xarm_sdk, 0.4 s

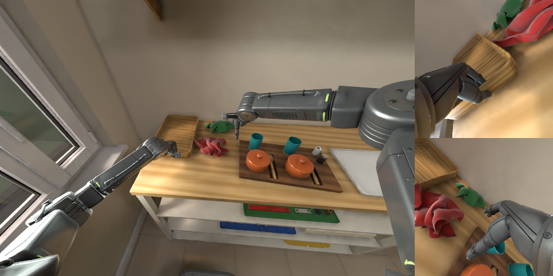R 641 -89 1022, 0 0 -100, 100 1 0, 81, tips 12 -11 103, 20 89 104, 5 89 105, -8 34 55, -17 33 50. L 592 208 884, 10 0 -99, -99 2 -10, 0, tips 13 -31 104, 20 -43 106, 6 -43 105, -8 -35 48, -18 -35 43. Base. Head 4 42. Camera 138 7 1420, 74 5 -67, 7 -100 0
right.set_servo_cartesian([640.6, -89.3, 1021.7, -179.9, -0.1, 90.3])
right.set_gripper_position(850)
right.move_thumb(12.4, -10.5, 103.2)
right.move_index(19.9, 89.4, 104.1)
right.move_middle(5.0, 89.2, 105.1)
right.move_ring(-8.0, 34.3, 55.0)
right.move_little(-17.5, 33.3, 50.0)
left.set_servo_cartesian([592.0, 207.8, 884.3, -174.0, 0.1, -91.1])
left.set_gripper_position(0)
left.move_thumb(13.3, -31.1, 104.2)
left.move_index(20.2, -42.8, 105.7)
left.move_middle(6.3, -43.0, 105.1)
left.move_ring(-8.2, -34.7, 47.7)
left.move_little(-18.3, -34.9, 43.2)
base.move(0.0, 0.0, 0.0)
head.move(4.0, 41.9)

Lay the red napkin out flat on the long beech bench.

right.set_servo_cartesian([640.6, -89.5, 1021.7, -179.9, -0.1, 90.3])
right.move_thumb(12.5, -10.6, 103.4)
right.move_index(19.1, 89.6, 104.0)
right.move_middle(4.9, 89.4, 105.1)
right.move_little(-17.3, 33.3, 50.1)
left.set_servo_cartesian([586.1, 213.0, 885.1, -174.1, 0.0, -92.2])
left.set_gripper_position(5)
left.move_thumb(15.9, -56.4, 91.8)
left.move_index(15.8, -28.4, 98.8)
left.move_middle(3.8, -30.9, 98.1)
left.move_ring(-8.3, -34.7, 47.7)
left.move_little(-18.1, -35.0, 43.1)
